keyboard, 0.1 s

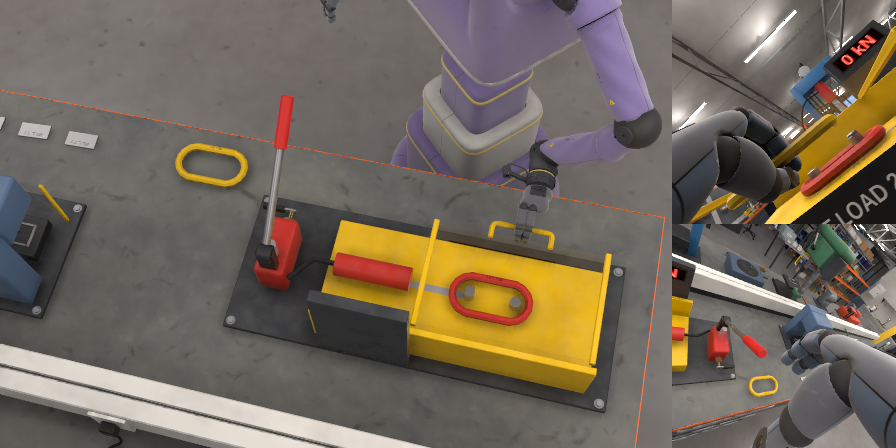R -76 1464 1139, 0 100 0, -86 0 -51, 83, tips 17 -11 104, 26 92 107, 7 92 107. L 269 1895 822, -21 53 -82, 13 85 52, 0, tips 17 -35 105, 26 -44 106, 7 -44 106. Camera 2916, -7 91 41, 100 7 0

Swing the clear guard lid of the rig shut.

L> f2
